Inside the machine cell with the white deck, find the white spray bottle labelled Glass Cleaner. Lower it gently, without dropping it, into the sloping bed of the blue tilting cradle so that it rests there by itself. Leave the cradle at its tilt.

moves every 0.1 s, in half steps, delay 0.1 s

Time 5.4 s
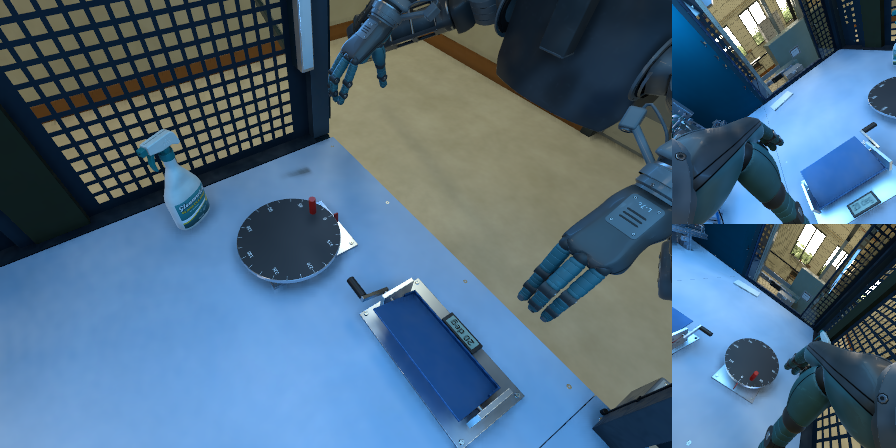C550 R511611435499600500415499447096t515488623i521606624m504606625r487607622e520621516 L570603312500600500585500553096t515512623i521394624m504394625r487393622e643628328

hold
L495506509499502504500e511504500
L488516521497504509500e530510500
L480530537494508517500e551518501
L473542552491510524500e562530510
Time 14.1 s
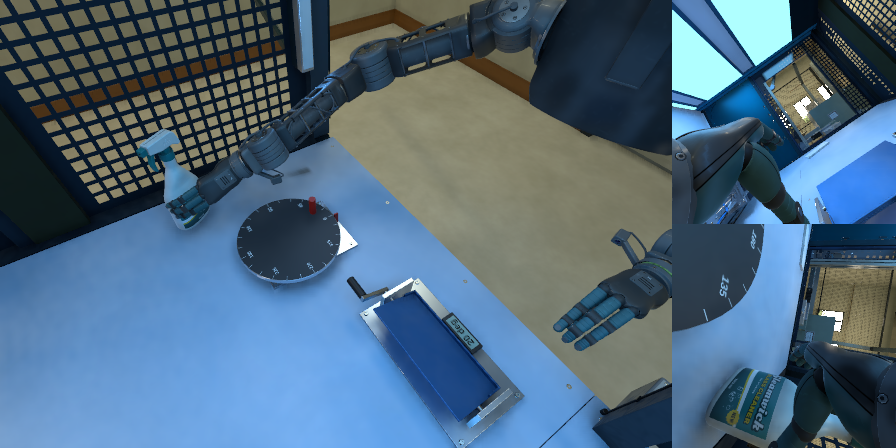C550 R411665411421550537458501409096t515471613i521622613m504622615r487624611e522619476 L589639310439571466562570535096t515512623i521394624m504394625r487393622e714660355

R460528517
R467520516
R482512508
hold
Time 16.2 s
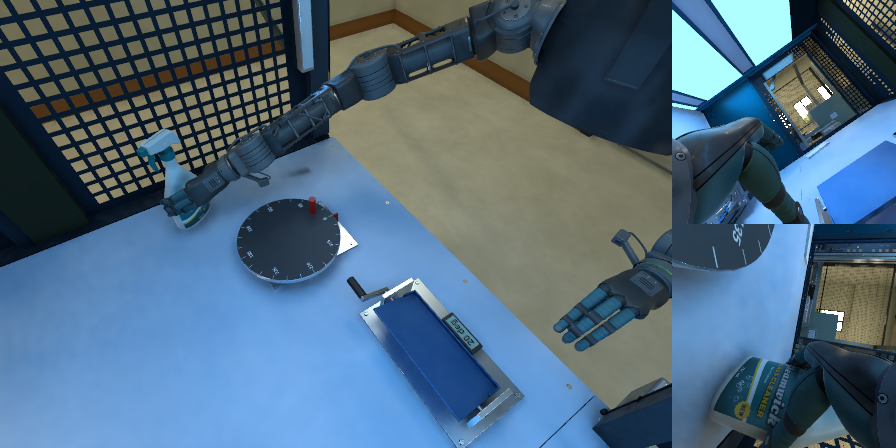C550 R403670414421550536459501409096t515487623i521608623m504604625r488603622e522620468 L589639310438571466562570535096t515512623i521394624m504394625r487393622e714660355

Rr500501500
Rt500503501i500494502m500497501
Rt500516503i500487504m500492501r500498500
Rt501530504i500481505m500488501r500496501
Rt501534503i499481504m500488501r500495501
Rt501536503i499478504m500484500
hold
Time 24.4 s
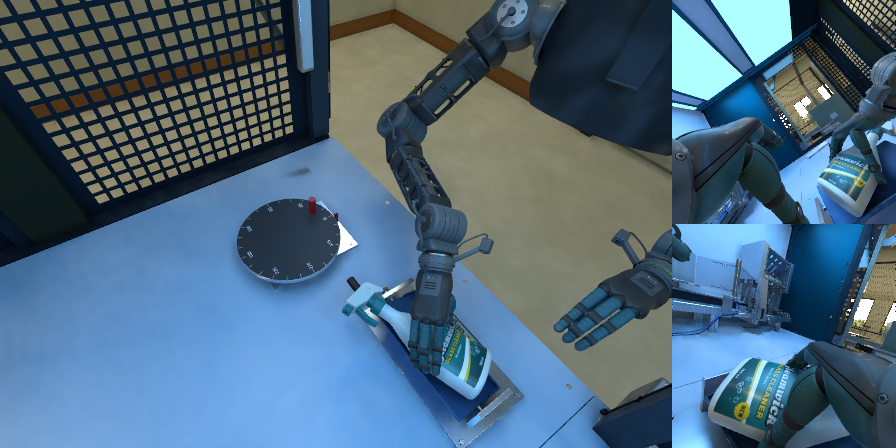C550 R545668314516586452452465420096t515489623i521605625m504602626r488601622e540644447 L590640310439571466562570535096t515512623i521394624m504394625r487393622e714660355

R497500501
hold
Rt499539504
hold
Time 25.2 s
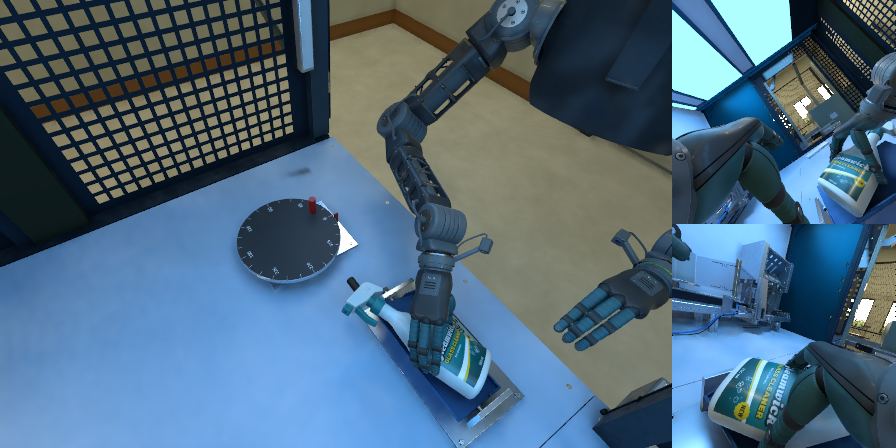C550 R545668314516586452452465420096t515489623i521605625m504602626r488601622e540644447 L589640310439571466562570535096t515512623i521394624m504394625r487393622e714660355

R505500504
hold
R506500502
R502498501
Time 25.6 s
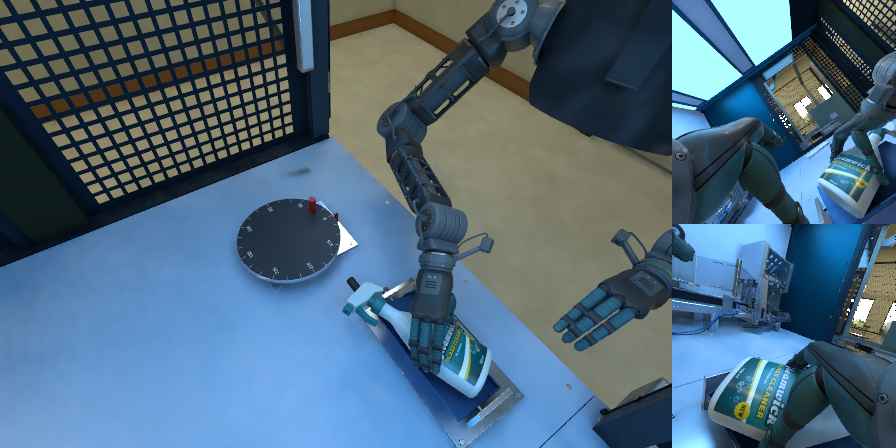C550 R545668315516586452452465420096t515489624i520605624m504602626r487601622e540645447 L589640310439571466562570535096t515512623i521394624m504394625r487393622e714660355

hold
hold
R500498500499500502500
R502496501501500504500i499486504
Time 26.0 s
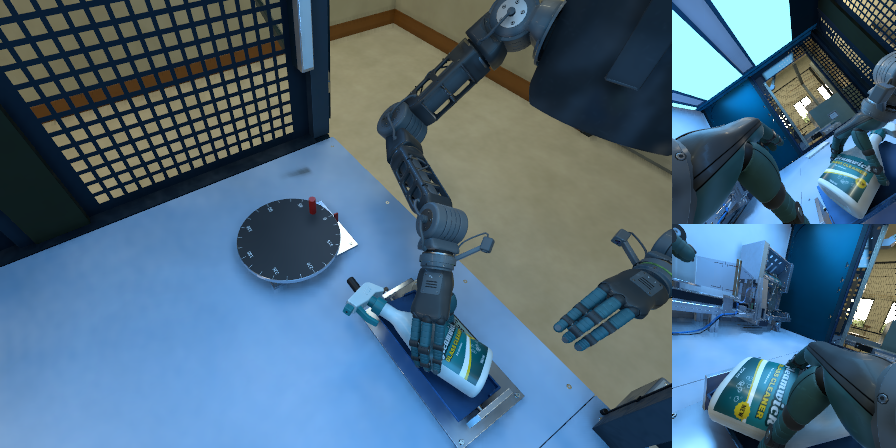C550 R545668315516586452452465420096t515489623i520605625m504602626r487601622e541645448 L589639310439571466562570535096t515512623i521394624m504394625r487393622e714660355

R502496501500500506500
R503496499500500506500
hold
Rt498538503m501486500
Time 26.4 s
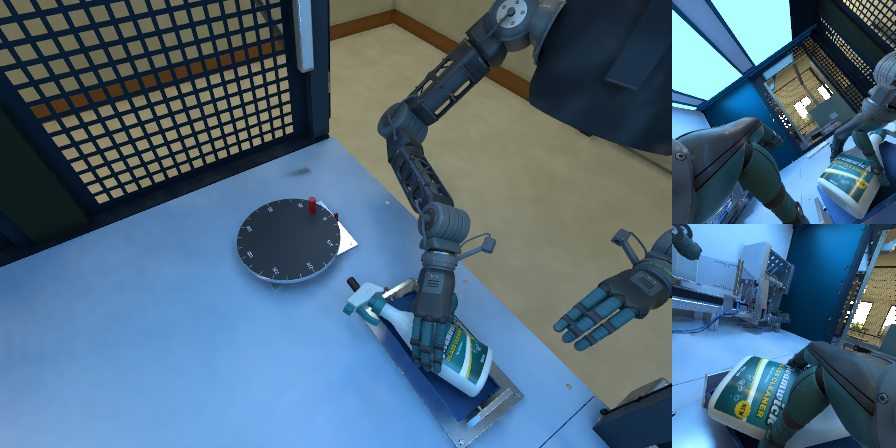C550 R546668315514587452452463420096t515490624i520605624m504603626r487602622e541645448 L589640310439571466562570535096t515512623i521394624m504394625r487393622e714660355

hold
hold
R499498497t499519503i500493502m501492500r501497501
Rt500499500i500499500m500499500r500499500
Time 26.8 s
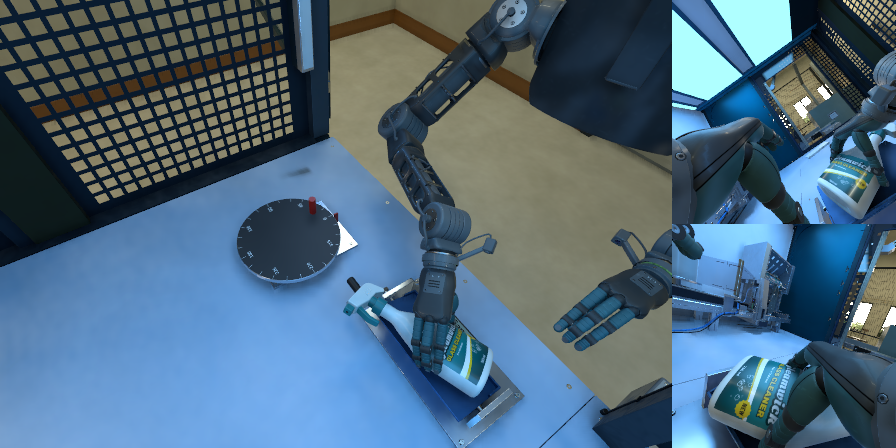C550 R546668315513587452453463420096t515491624i520605624m504603626r487602622e541645447 L589640310439571466562570535096t515512623i521394624m504394625r487393622e714660355

R498498499t500497499i500502499m500502500r500502500
Rt500496499i500504498m500504499r500504499
Rt500492496i500511494m500510496r500507497
Rt500484490i500516490m500518489r500516491
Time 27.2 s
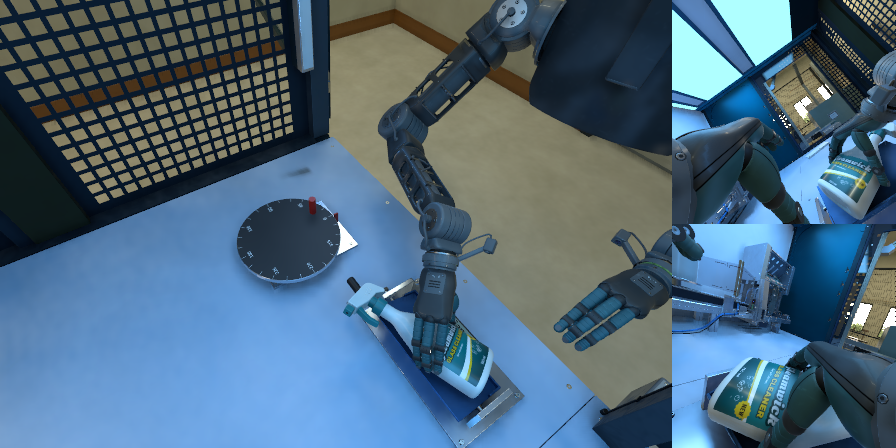C550 R546667315513587452453463420096t515486622i520608623m504606625r487605622e541645447 L589639310439571466562570535096t515512623i521394624m504394625r487393622e714660355

Rt504484490i501512492
Rt501491493i501507494
Rt504497498i501502498r500507496
Rt498500500
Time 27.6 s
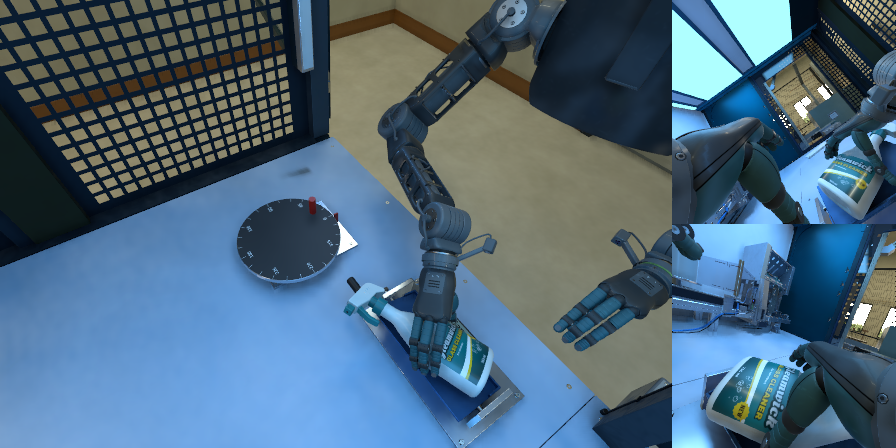C550 R546668315513587452453463420096t517470613i521621614m503622615r487619613e541645447 L589640310439571466562570535096t515512623i521394624m504394625r487393622e714660355

Rt498500500
Rt497500500
R499500504497500503500
R495498509491500507500
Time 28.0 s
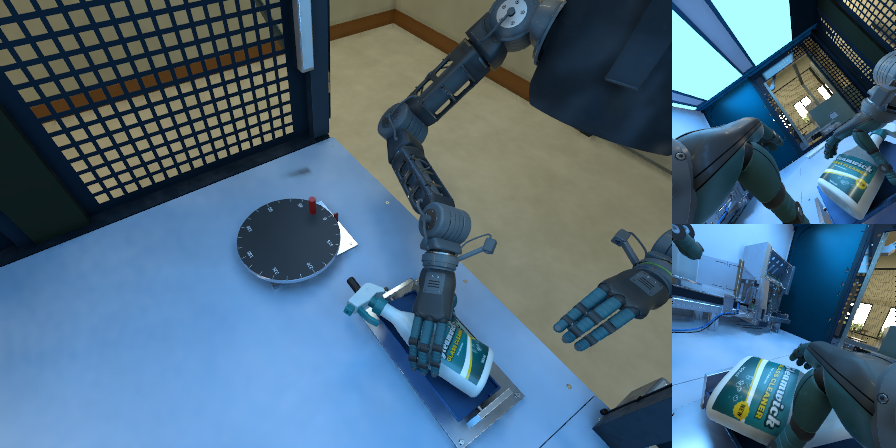C550 R546668315513587452453463420096t516471613i521622613m503623614r487623611e541645447 L589639310439571466562570535096t515512623i521394624m504394625r487393622e714660355

R488498515485498512500
R488498517481496512500
R486498516480496514500
R488496515480498514500
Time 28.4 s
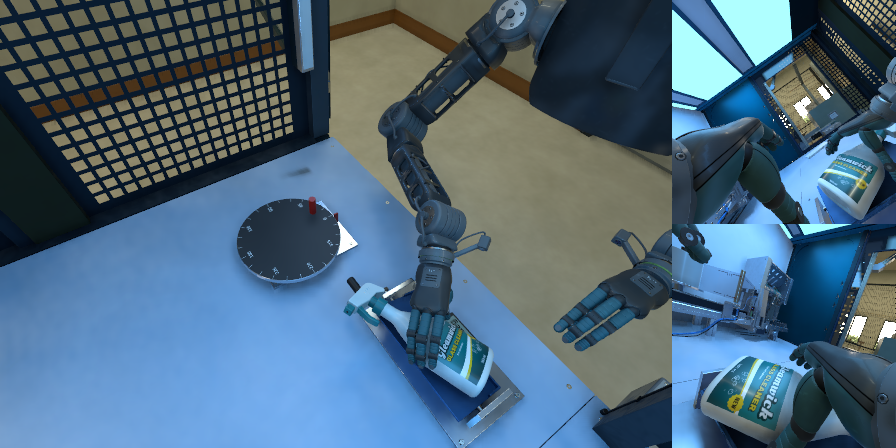C550 R544667317508583445457453423096t516471613i521622613m503623614r487623611e542647453 L589639310438571466562570535096t515512623i521394624m504394625r487393622e714660355

R490500511486498510500
R492504505
R494506500497500501500
R496508499
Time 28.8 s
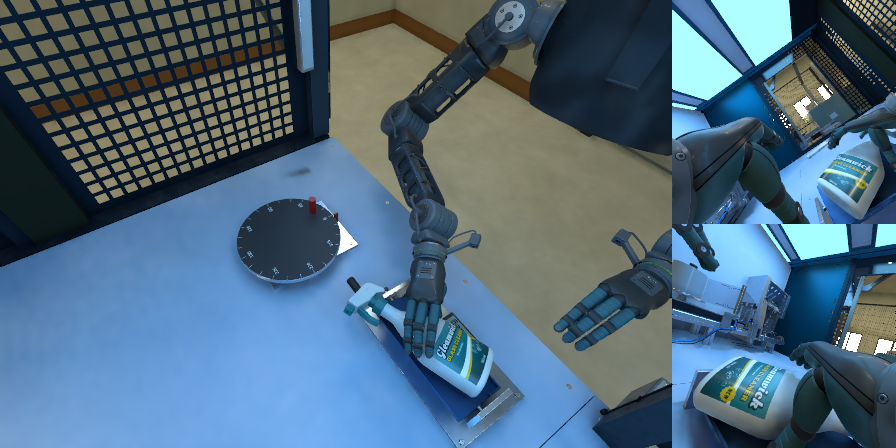C550 R542667319504577437462443427096t516471613i521622613m503623614r487623611e544650457 L589640310439571466562570535096t515512623i521394624m504394625r487393622e714660355

R500508500
hold
hold
hold
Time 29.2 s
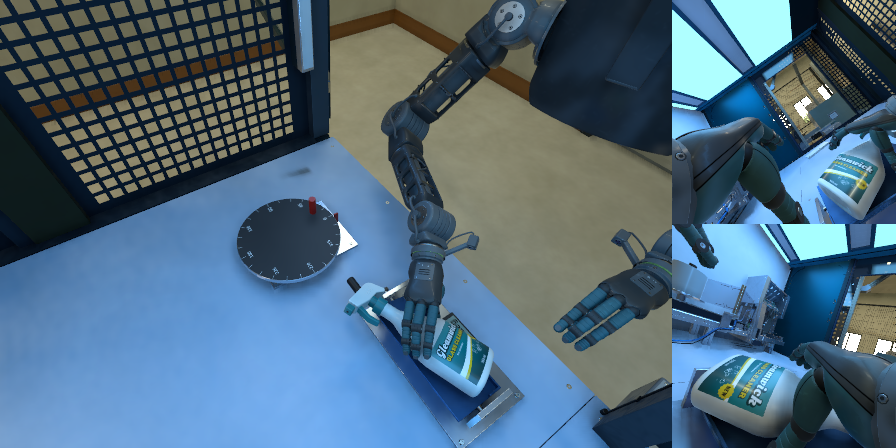C550 R541668319504577436462442428096t516471613i521622613m503623614r487623611e545650457 L589639310438571466562570535096t515512623i521394624m504394625r487393622e714660355

R500502500
Rt499500499
R500504500
hold
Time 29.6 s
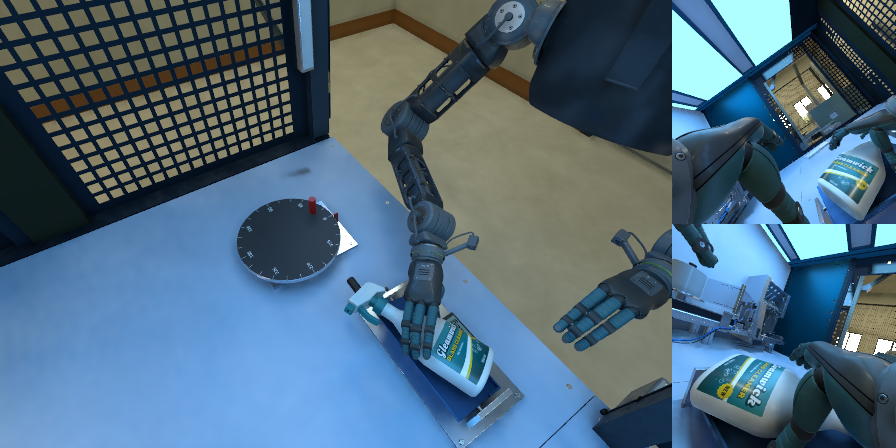C550 R541668319504577437462442428096t516471613i521622613m503623614r487623611e544650457 L589639310438571466562570535096t515512623i521394624m504394625r487393622e714660355

hold
Rt499499499
Rt499498499
hold
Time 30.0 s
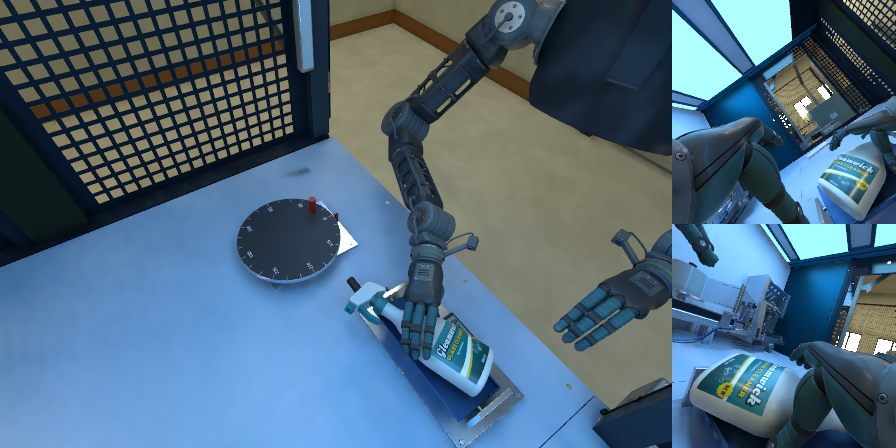C550 R541668319504577437462442428096t515472613i521622613m503623614r487623611e545650457 L589639310438571466562570535096t515512623i521394624m504394625r487393622e714660355

hold
R500502500t499498498
Rt499498498
Rt499497497
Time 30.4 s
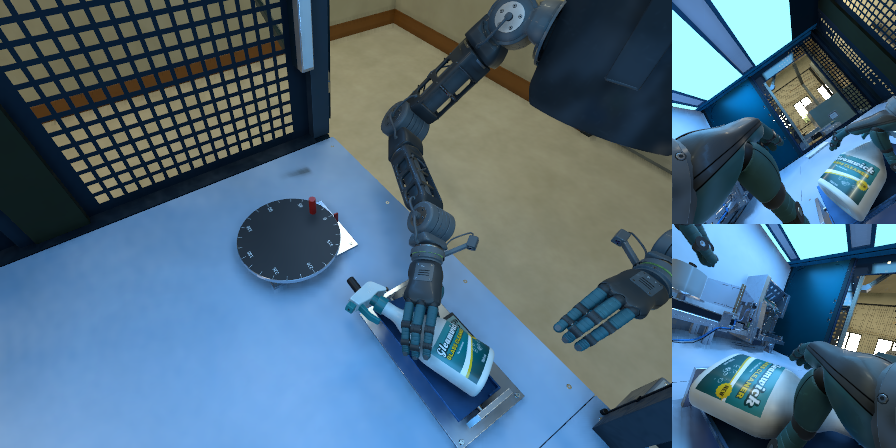C550 R541668319504577437462442428096t515471612i521622613m503623614r487623611e545650457 L589639310438571466562570535096t515512623i521394624m504394625r487393622e714660355

R500502500t499496498
Rt499496497
Rt499495497
hold
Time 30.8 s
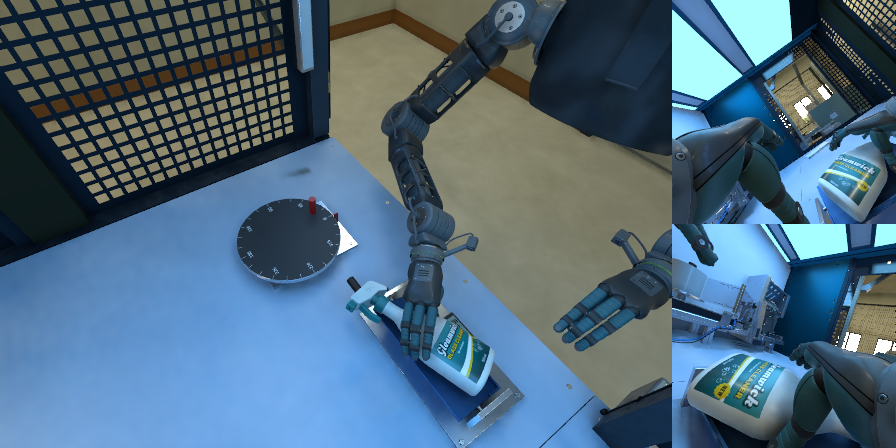C550 R541668319504577436462442428096t514468611i521622613m503623614r487623611e545650457 L589639310438571466562570535096t515512623i521394624m504394625r487393622e714660355

Rt500496497
Rt500496497
R504490508t499496497
R506476513
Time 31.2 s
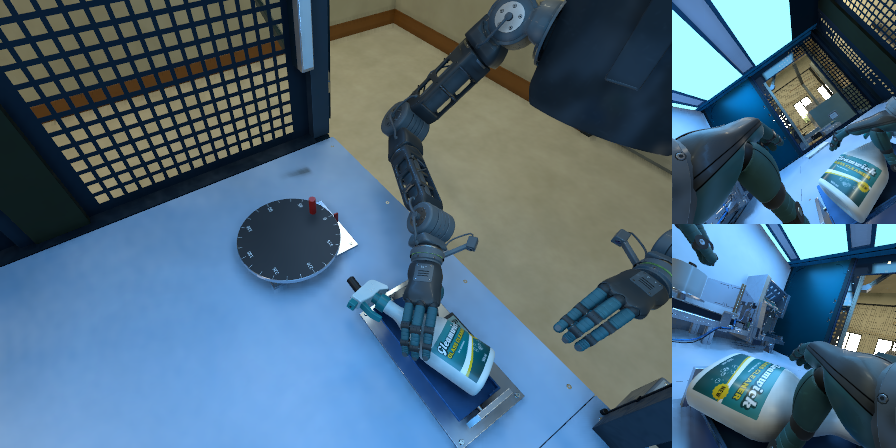C550 R541669319504577436462442428096t513466609i521622613m503623614r487623611e545650457 L589639310438571466562570535096t515512623i521394624m504394625r487393622e714660355

R502456529t500499500
R497444544t501506505
R498434557t501507505
R510430561t500505504e469468550
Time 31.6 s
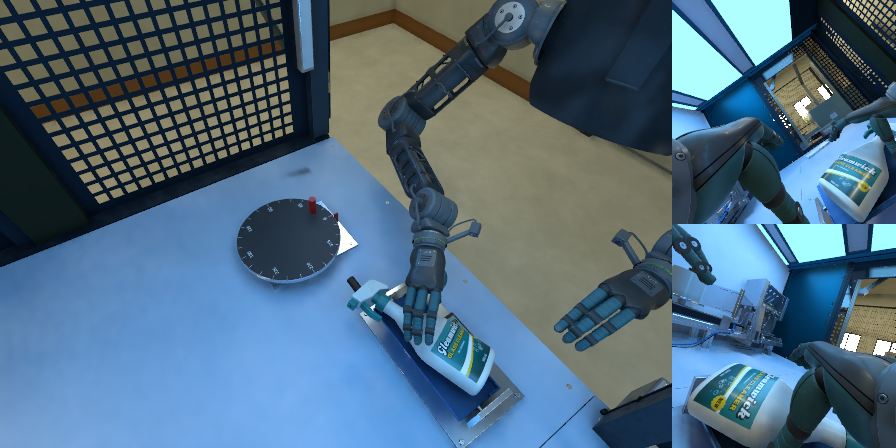C550 R541659325504577436462442428096t513466610i521622613m503623614r487623611e540647465 L589639310438571466562570535096t515512623i521394624m504394625r487393622e714660355

R526432552t502502501
R538436542t502501501
R538450529502500501500
R529464519
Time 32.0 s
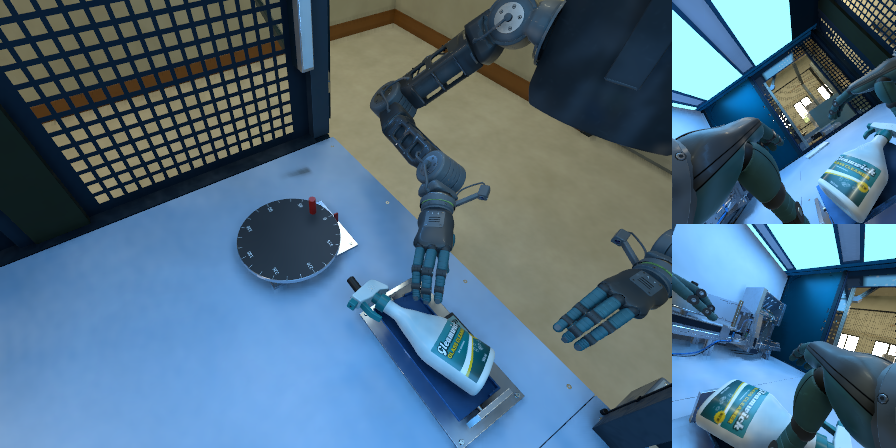C550 R546647335503577436462442428096t515470612i521622613m503623614r487623611e537643471 L589639310438571466562570535096t515512623i521394624m504394625r487393622e714660355

R516480510
R507492505
hold
hold
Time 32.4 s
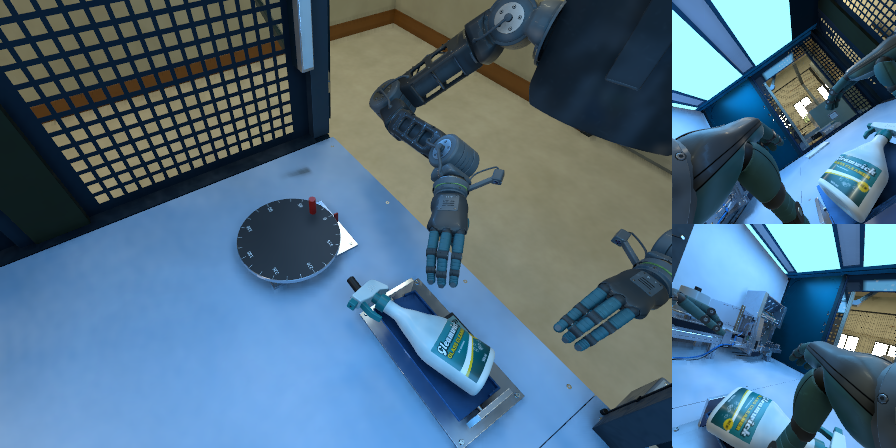C550 R550642338503577437462442428096t515471613i521622613m503623614r487623611e537643471 L589639310438571466562570535096t515512623i521394624m504394625r487393622e714660355

hold
hold
hold
R501502498
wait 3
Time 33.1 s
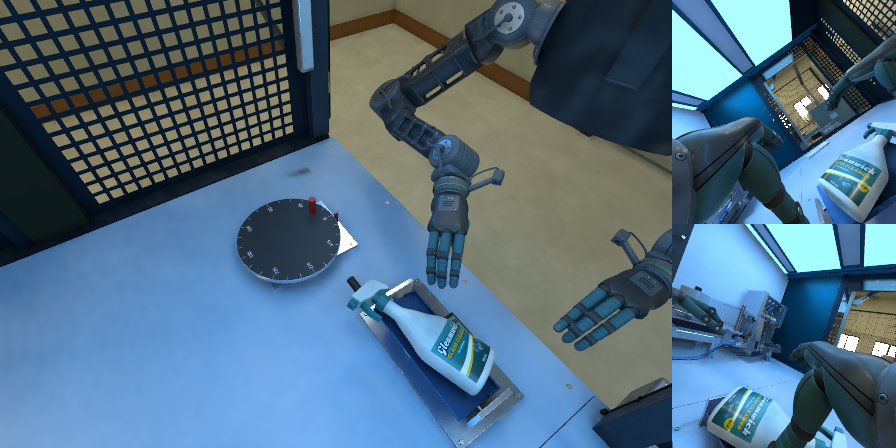C550 R550642337503577437462442428096t515471613i521622613m503623614r487623611e537643471 L589639310439571466562570535096t515512623i521394624m504394625r487393622e714660355

hold
hold
hold
hold
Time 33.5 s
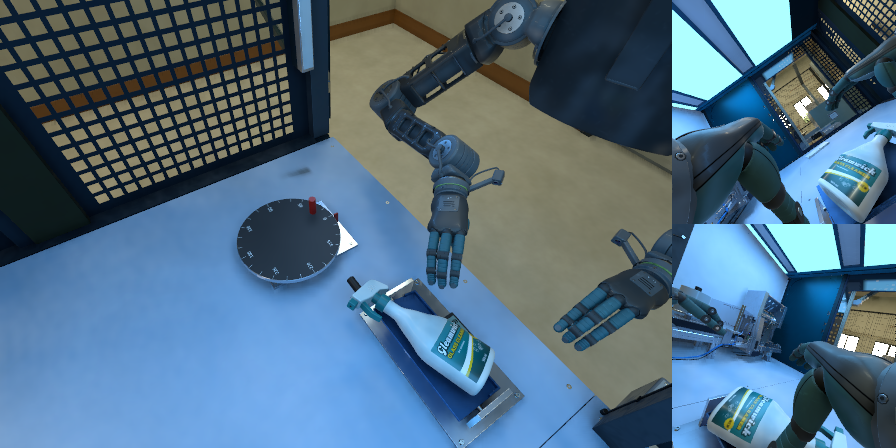C550 R550642337503577437462442428096t515471613i521622613m503623614r487623611e537643471 L589639310438571466562570535096t515512623i521394624m504394625r487393622e714660355

hold
hold
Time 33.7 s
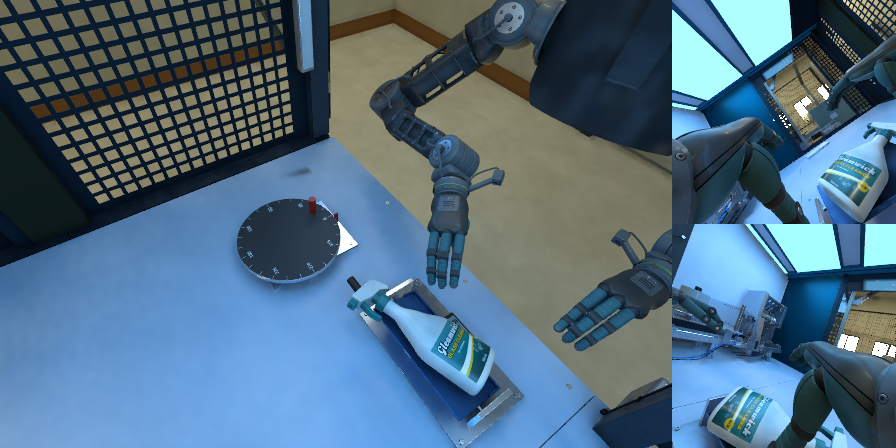C550 R550642337503577437462442428096t515471613i521622613m503623614r487623611e537643471 L589639310439571466562570535096t515512623i521394624m504394625r487393622e714660355

hold
hold
hold
hold
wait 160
done
